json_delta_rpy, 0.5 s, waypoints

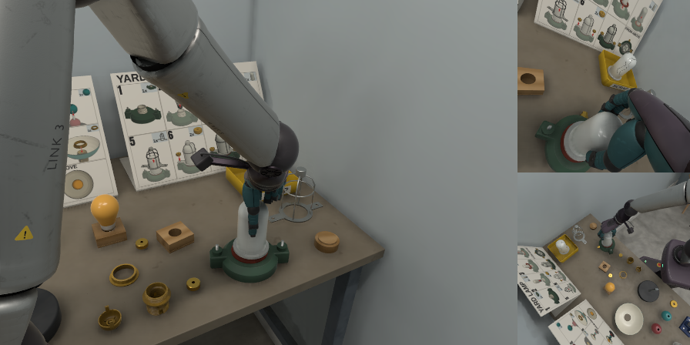R 534 -3 112, 0 0 -100, 87 50 0, 51, tips 16 9 125, 24 76 126, 6 76 125, -10 43 56, -22 42 51. Camera 6 -278 558, 77 39 -50, 48 -87 6

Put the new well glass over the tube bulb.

{"arm": {"position": {"x": 0.7, "y": 0.0, "z": -7.6}, "grip": 0.38, "thumb": {"thumb_x": 0.3, "thumb_y": 16.0, "thumb_z": -1.4}, "index": {"index_x": -1.1, "index_y": -8.3, "index_z": -1.4}, "middle": {"middle_x": 0.0, "middle_y": -7.3, "middle_z": -1.7}, "ring": {"ring_x": -0.2, "ring_y": -0.2, "ring_z": -0.1}, "little": {"little_x": 0.5, "little_y": -0.4, "little_z": 0.3}}}
